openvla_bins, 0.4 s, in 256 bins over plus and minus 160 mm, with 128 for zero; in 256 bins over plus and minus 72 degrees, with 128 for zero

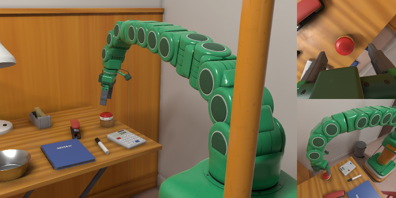R -198 1 1568, -19 93 31, 11 -29 95, 94. Camera 584, 2 -96 -29

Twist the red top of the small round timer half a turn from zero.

127 141 129 127 129 124 241
